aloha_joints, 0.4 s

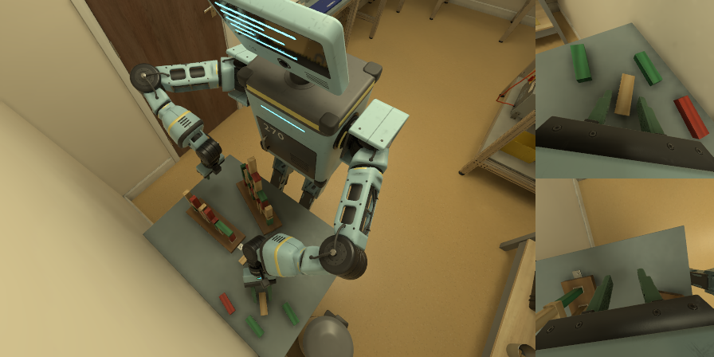R joints 111 42 -127 133 -105 77 1, 294 -235 111, 0 -25 -97, -100 -2 0, 44. L joints 92 25 -123 92 -137 80 135, 517 248 27, 46 50 -74, 74 -68 0, 44. Torso joints 507. Base. Camera 534 324 1009, -36 -34 -87, -65 76 -3
[1.604, 0.435, -2.153, 1.601, -2.391, 1.404, 2.356, 0.40, 1.933, 0.725, -2.216, 2.323, -1.831, 1.350, 0.026, 0.40, 0.507, 0.000, 0.000, 0.000]

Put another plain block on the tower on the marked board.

[1.582, 0.427, -2.156, 1.579, -2.405, 1.392, 2.361, 0.40, 1.933, 0.725, -2.216, 2.323, -1.830, 1.350, 0.026, 0.40, 0.507, 0.000, 0.000, 0.000]
